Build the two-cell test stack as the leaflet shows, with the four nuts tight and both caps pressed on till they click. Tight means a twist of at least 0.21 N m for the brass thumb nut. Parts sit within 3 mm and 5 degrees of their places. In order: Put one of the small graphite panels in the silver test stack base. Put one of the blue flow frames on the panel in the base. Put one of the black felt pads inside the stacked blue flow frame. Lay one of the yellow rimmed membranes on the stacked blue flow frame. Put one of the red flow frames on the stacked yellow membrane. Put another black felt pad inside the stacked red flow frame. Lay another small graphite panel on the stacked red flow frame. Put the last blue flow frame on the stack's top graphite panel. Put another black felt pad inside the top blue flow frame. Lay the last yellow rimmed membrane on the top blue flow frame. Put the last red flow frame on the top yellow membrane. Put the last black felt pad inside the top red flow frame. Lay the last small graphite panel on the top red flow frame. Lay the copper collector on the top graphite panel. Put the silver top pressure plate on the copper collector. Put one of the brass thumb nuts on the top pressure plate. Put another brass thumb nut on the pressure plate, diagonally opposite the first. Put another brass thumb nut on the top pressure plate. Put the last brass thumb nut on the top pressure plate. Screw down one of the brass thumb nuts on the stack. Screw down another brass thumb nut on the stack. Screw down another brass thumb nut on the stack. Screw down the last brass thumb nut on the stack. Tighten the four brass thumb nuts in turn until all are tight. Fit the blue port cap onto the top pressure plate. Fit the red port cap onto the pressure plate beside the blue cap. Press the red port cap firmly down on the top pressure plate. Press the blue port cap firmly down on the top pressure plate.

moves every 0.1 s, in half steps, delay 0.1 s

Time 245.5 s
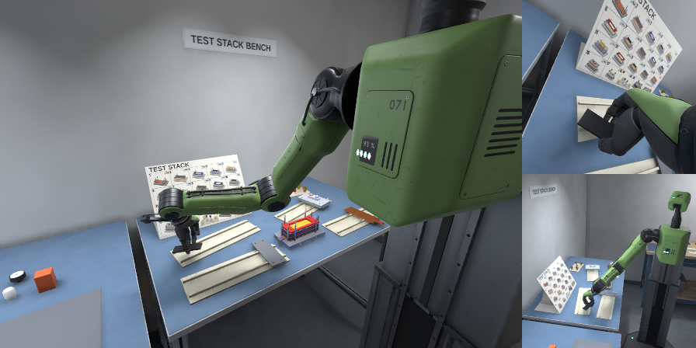C519 R444621416513599495486507599032t515524624i524571625m506571625r489543555e514571412

R520482464499444496500
R520482462499444496500
R522480462501446496500
R524480461501446498500
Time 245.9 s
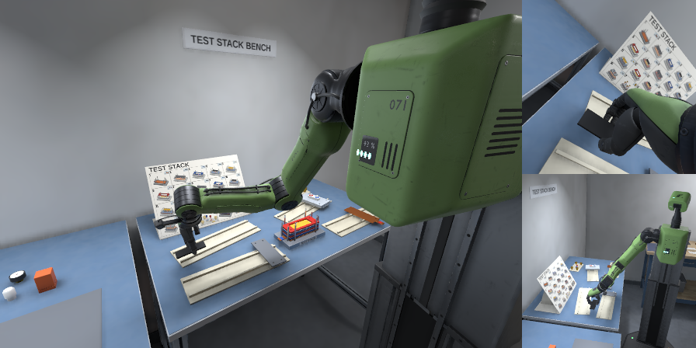C519 R449616409517598502447508584032t515524624i524571625m506571625r489543555e523572416

R525480459501446498500
R527480459503446497500
R529478458503446497500
R531476456506444499500
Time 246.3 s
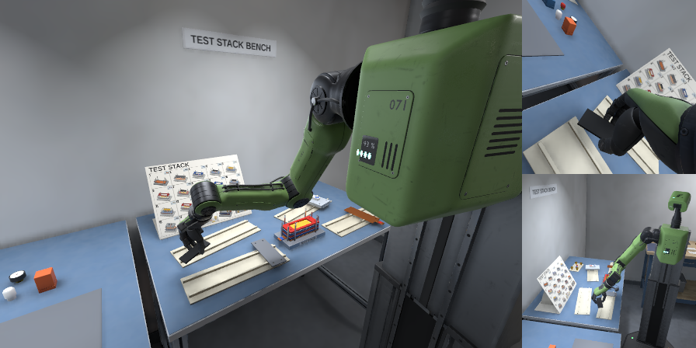C519 R455611401516598512418507556032t515524624i524571625m506571625r489543555e531572420

R533476455506446501500
R533476457506448501500
R528480463506456501500
R520488473504470501500
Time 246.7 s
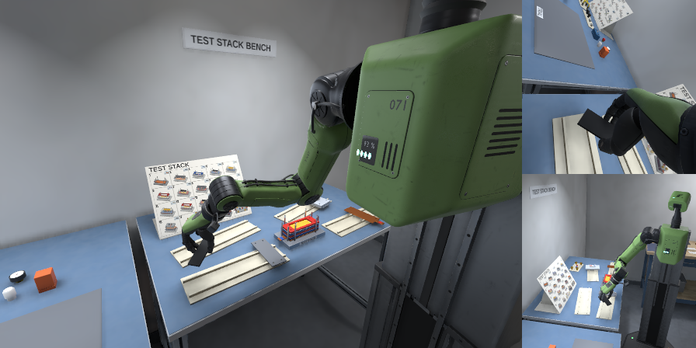C519 R461606393509597522402504521032t515524624i524571625m506571625r489543555e539571422

R512494483502484500500
R506498490500494500500
hold
R500500500500500500500
